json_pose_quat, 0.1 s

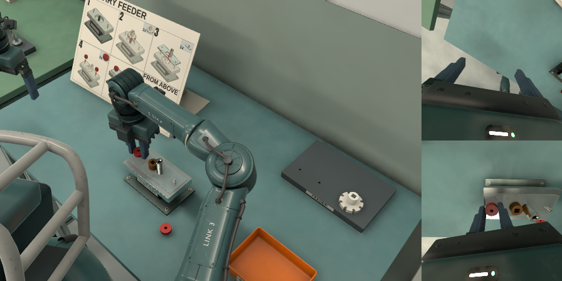R 463 54 87, 0 0 -100, -13 -99 0, 27. L 472 396 178, 0 0 -100, 0 -100 0, 110. Base. Camera -117 -350 874, 63 23 -74, 35 -94 0
{"right": {"position": [0.463, 0.054, 0.087], "rotation": [0.001, -0.998, 0.064, 0.000], "gripper": 0.027}, "left": {"position": [0.472, 0.396, 0.178], "rotation": [0.000, 1.000, 0.000, 0.000], "gripper": 0.110}, "base": [0.000, 0.000, 0.000]}

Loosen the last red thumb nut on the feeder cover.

{"right": {"position": [0.464, 0.053, 0.087], "rotation": [0.001, -0.987, -0.162, 0.001], "gripper": 0.021}, "left": {"position": [0.473, 0.396, 0.179]}}
